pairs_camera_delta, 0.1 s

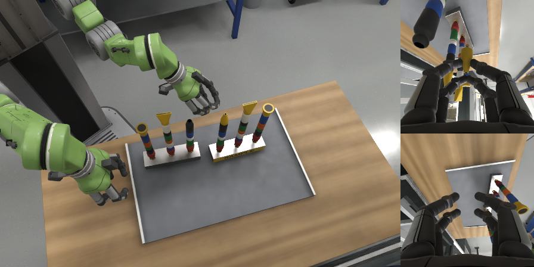R -204 121 705, 20 40 90, -16 -89 43, 28, tips 19 -22 146, 18 22 147, -18 22 146, -18 -22 146. L 32 -89 854, 60 40 70, 8 -89 45, 9, tips 19 11 145, 18 -14 145, -18 -5 146, -18 4 146. Base. Camera 992, 1 -45 -89

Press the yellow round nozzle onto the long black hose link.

R: position x=-13 y=+23 z=+1 rotation rx=-0.4 ry=-0.8 rz=-0.6 grip=-1 thumb thumb_x=+0 thumb_y=+1 thumb_z=+0 index index_x=+0 index_y=+0 index_z=+0 middle middle_x=+0 middle_y=+0 middle_z=+0 ring ring_x=+0 ring_y=+0 ring_z=+0 | L: position x=-30 y=+7 z=-35 rotation rx=+0.1 ry=+1.7 rz=+1.1 grip=-9 thumb thumb_x=+0 thumb_y=-35 thumb_z=-24 index index_x=+0 index_y=+48 index_z=-39 middle middle_x=+0 middle_y=+48 middle_z=-47 ring ring_x=+0 ring_y=-48 ring_z=-47 | base forward=+0 left=+0 turn_left=+0.0
